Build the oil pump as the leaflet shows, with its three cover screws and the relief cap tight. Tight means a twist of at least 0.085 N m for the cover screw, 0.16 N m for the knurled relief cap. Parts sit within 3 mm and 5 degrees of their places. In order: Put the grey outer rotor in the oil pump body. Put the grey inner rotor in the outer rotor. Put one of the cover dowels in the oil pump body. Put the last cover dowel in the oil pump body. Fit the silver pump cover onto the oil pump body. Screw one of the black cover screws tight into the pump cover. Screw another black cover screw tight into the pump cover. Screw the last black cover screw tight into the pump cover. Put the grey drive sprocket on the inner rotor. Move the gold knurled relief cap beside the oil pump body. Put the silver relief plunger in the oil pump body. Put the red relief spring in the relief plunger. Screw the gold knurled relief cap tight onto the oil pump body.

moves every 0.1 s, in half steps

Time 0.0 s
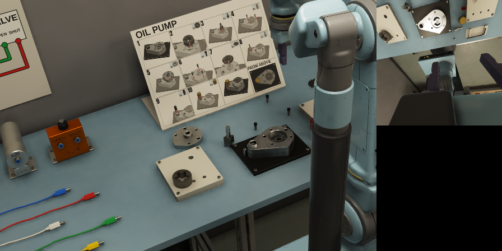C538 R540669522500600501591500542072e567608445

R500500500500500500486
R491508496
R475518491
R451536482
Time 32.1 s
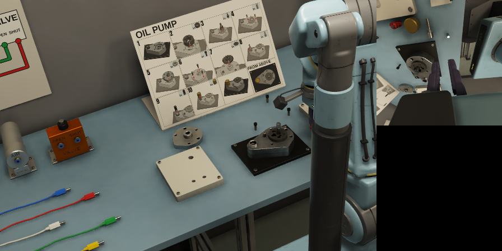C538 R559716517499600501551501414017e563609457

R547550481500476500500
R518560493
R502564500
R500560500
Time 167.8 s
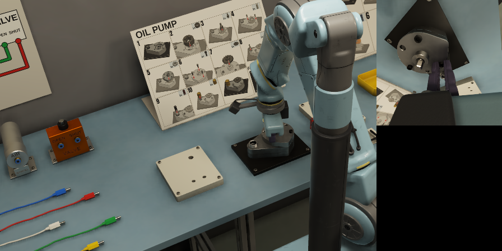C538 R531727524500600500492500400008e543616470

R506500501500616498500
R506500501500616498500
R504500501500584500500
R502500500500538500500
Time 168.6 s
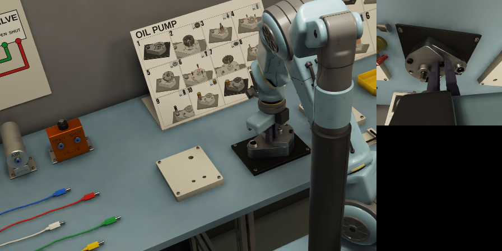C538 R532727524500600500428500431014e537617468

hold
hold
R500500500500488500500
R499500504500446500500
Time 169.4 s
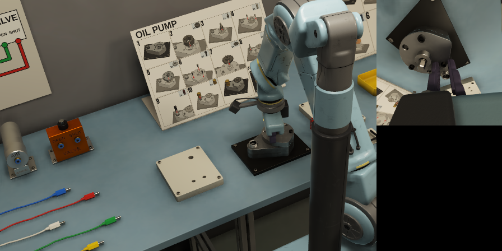C538 R531727525500600500504500400016e542616471

R492500498500386500500
R493500496500388500500
R495500495500388500500
R495500493500388500500
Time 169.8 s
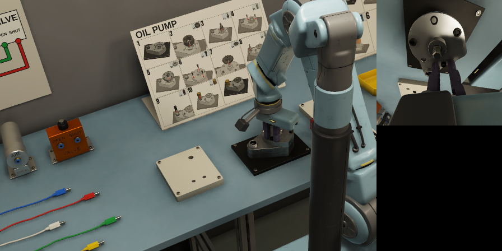C538 R529727524500600501585500448016e547615472

R497500493500390500500
R500500492500390500500
R500500492500388500500
R502500492500392500500
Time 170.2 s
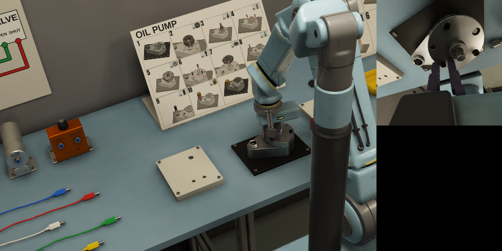C538 R529727522500600501596500529016e551615473

R504500493500394500500
R505500495500394500500
R505500495500394500500
R505500495500394500500
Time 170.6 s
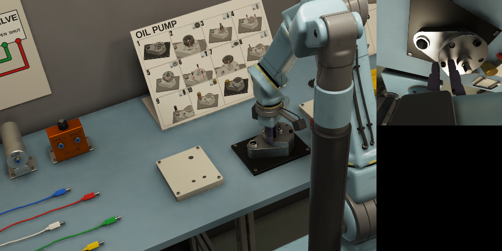C538 R530727521500600501544499590016e555614474

R507500497500396500500
R508500500500396500500
R508500500500396500500
R508500502500396500500
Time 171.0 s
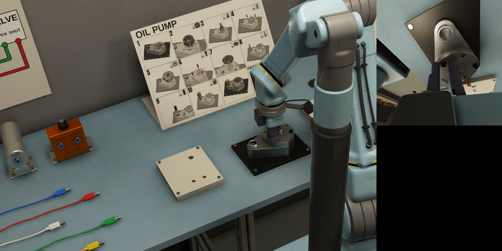C538 R532727521500600501466499594016e559614475

R507500504500394500500
R505500505500396500484
R501500504500430500500
R497500505
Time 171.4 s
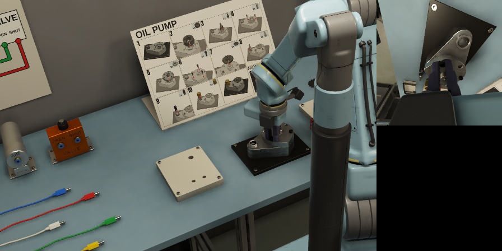C538 R532727522500600502419499559011e563615477

R496500501498532500500
R498500498500580500500
R496500497500604500500
R496500497500608500500
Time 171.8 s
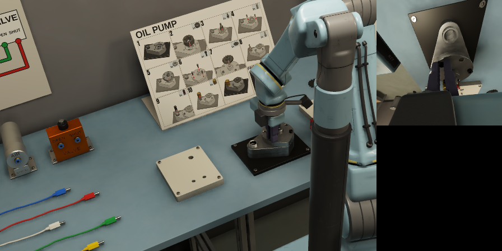C538 R531727522500600501455499589009e560615476

R496500499500606500500
R496500499500604500500
R496500501500608500500
R496500501500606500500
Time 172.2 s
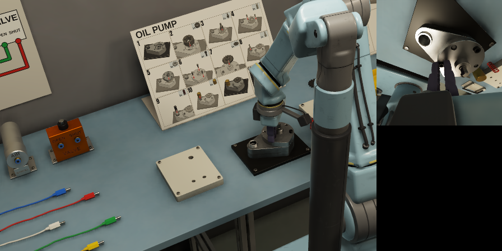C538 R531727522500600501534499594008e556615475

R496500501500604500500
R497500504500606500500
R497500504500606500500
R499500504500606500500
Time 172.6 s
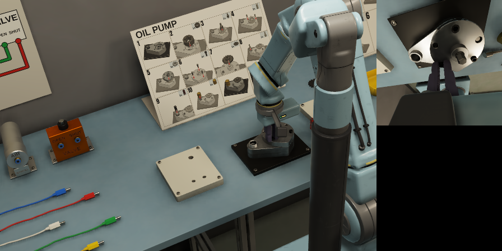C538 R530727522500600501595500530008e552615473

R499500506500610500500
R499500506500610500500
R501500506500612500500
R501500504500608500500
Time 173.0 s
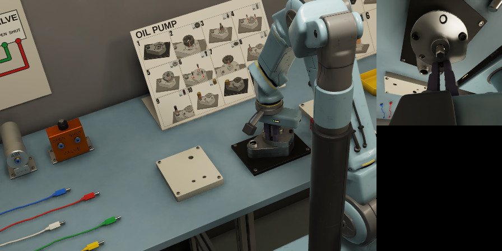C538 R530727523500600501585500448008e548615472

R503500505500610500500
R503500505500610500500
R503500505500608500500
R504500503500610500500
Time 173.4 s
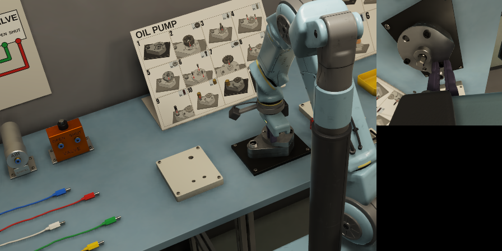C538 R531727524500600500517500402008e544616471

R504500503500614500500
R504500501500614500500
R504500501500614500500
R504500501500594500500
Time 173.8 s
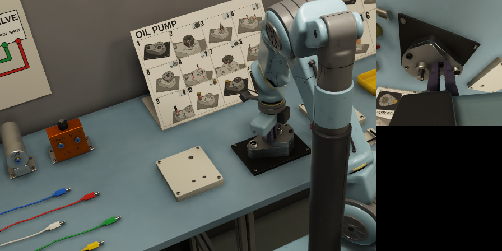C538 R532727523500600500437500422008e538616469

R502500502500546500500
hold
hold
R500500502500500500510
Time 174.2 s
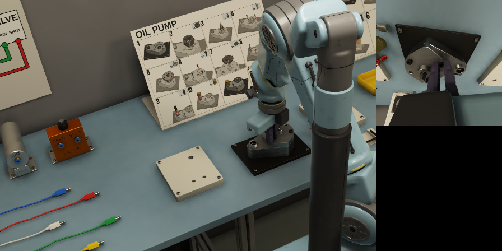C538 R532727523500600500428500431009e537617468

R502500502500500500507
hold
R500500500
R500500500500494500500
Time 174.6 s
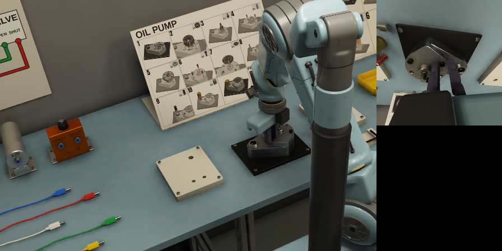C538 R532727524500600500428500431016e537617468

R499500504500454500500
R499500506500408500500
R497500505500388500500
R493500503500386500500
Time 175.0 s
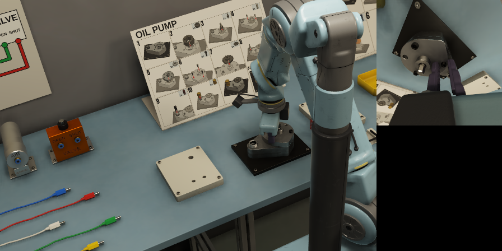C538 R531727525500600500487500401016e541616470

R492500500500384502500
R492500498500382502500
R493500496500386500500
R493500495500388500500
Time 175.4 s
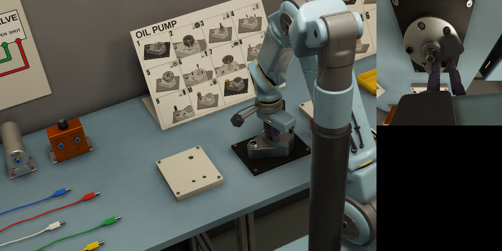C538 R530727524500600500569500428016e545616472

R495500493500392500500
R497500493500388500500
R497500493500388500500
R500500492500392500500
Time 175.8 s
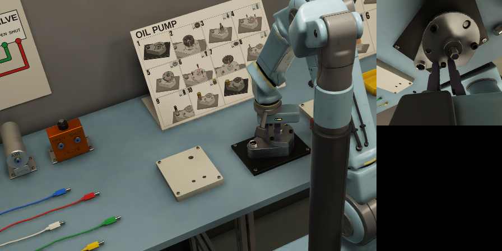C538 R529727523500600500600500504016e550615473

R502500490500390500500
R504500493500394500500
R505500495500394500500
R505500495500394500500
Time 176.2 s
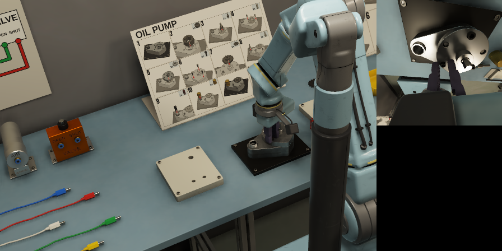C538 R530727521500600501565499576016e554615474

R505500495500394500500
R507500497500394500500
R508500500500396502500
R508500500500396502500
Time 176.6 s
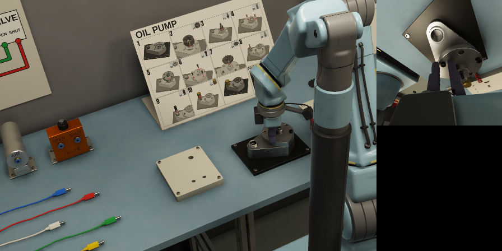C538 R531727521500600501489499599016e558614475

R508500502500394500500
R505500503500396500500
R505500505500396500484
R503500505500422500500
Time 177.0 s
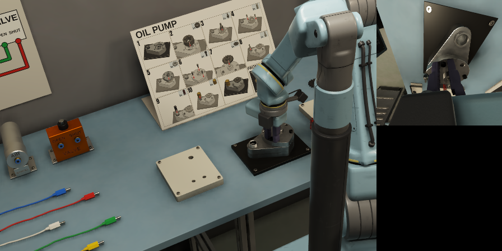C538 R532727521500600501422500563013e562615477

R497500504500466500500
R496500499500522500500
R498500498500572500500
R497500495500598500500
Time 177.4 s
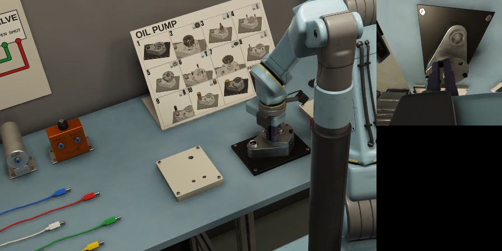C538 R532727522500600501442499582008e562615477

R496500497500608500500
R496500497500608500500
R496500499500606500500
R496500499500606500500
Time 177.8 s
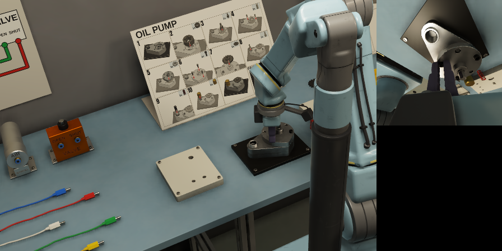C538 R531727522500600501520499598008e557615475

R496500501500608500500
R496500501500606502500
R495500503500604500500
R495500503498606500500
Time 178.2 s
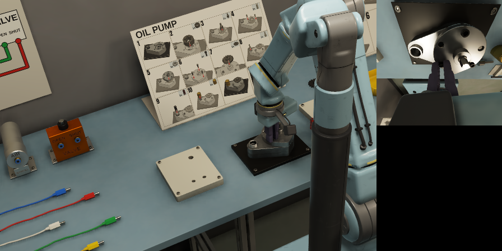C538 R530727522500600501585499552008e554615474

R497500505500608500500
R499500506500608500500
R499500506500610500500
R501500504500610500500
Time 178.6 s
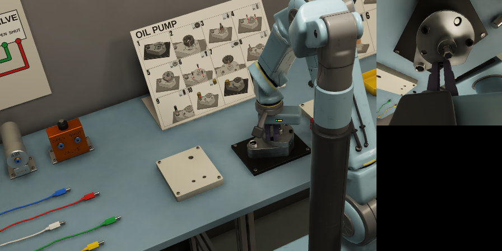C538 R530727523500600501596500471008e549615473

R504500503500610500500
R506500501500610500500
R506500501500612500500
R506500499498612500500
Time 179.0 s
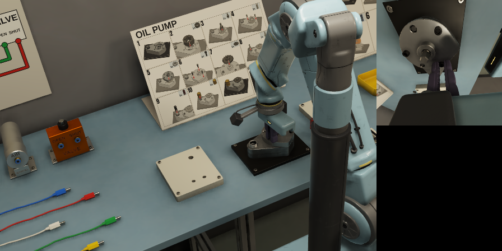C538 R530727524500600501543501410009e545615471

R507500497498612500500
R505500497498614498500
R503500496498618498500
R501500496500618500500
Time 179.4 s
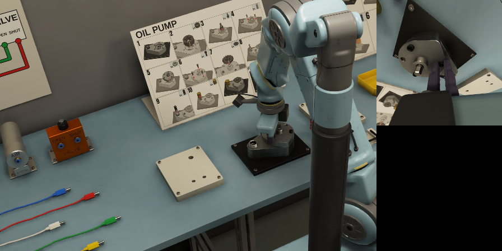C538 R531727524500600500458501409009e540616469

R501500496500604500500
R501500494500560500500
hold
hold
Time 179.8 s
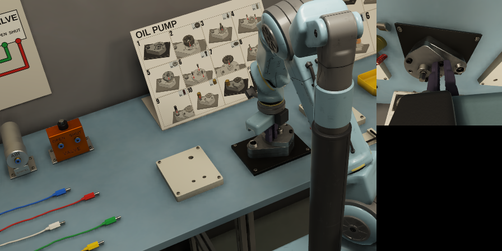C538 R531727524500600501427501431008e537617468

R500502498498498500510
R504502501498498500505
hold
hold
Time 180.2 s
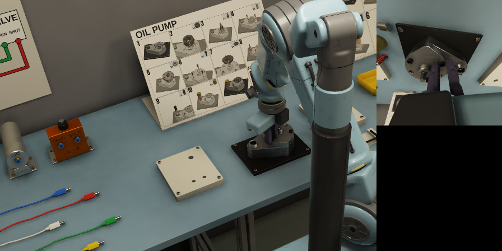C538 R532727524500600500428501431014e537617468

hold
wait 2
R502484500
R502464502
R504442509500496500500
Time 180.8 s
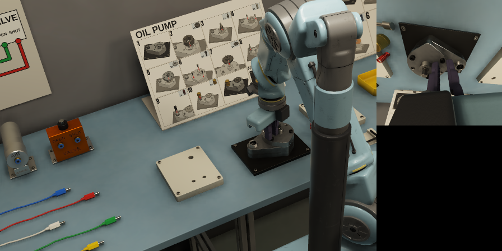C538 R532725524500600500428500430014e539616466

R510432520500488500514
R522448545500472500500
R535474572500456500500
R543494592498444500500
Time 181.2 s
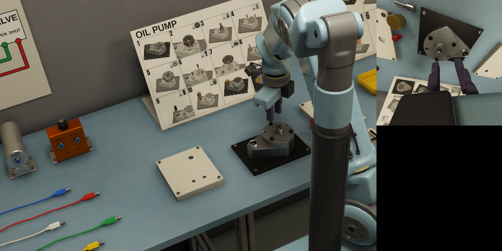C538 R537713533500600501444501417028e543615467

R549500602500438500500
R552502608500436500500
R555502611500432500500
R555502613500430500500
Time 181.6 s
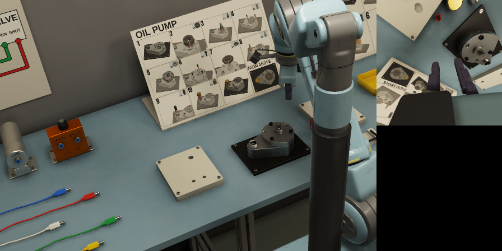C538 R548712556501600500489500401028e544622486

R555500613502430502500
R553500611502430502500
R555500613502428500500
R551502610502432498500
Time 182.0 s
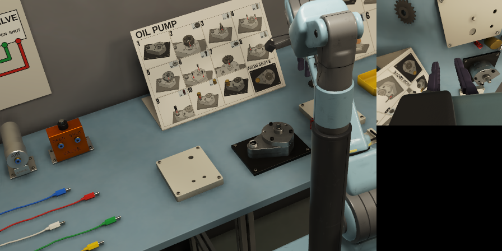C538 R561712581500600500542500409028e552633505

R552502608502434500500
R545518593502442500500
R535540572502454500500
R520556545500472500500
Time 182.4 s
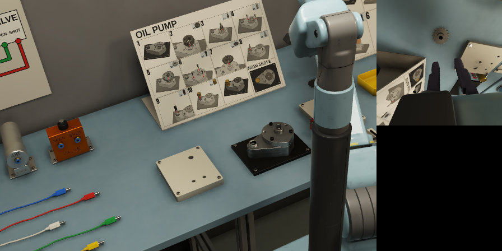C538 R571716601500600500576500435028e562649522

R509566518500490500500
R498566502502498500500
R498568500
R498556500
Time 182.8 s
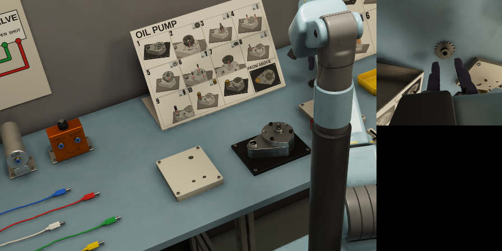C538 R572731604500600500579500439028e563656527

R498538500
R498522498
hold
R500500500
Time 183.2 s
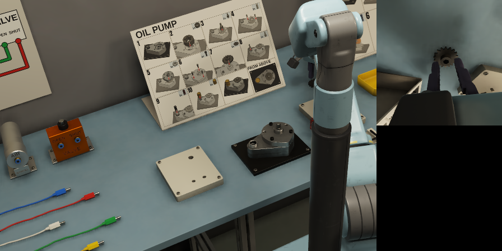C538 R572737604500600500579500439028e562657528

hold
hold
hold
R500508500
R500514498500500498500
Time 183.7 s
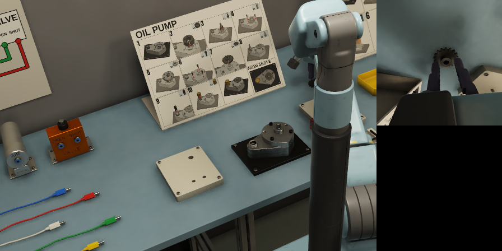C538 R572738604500600501579500439028e562658528

R503516496
R503512496
R502508498
hold
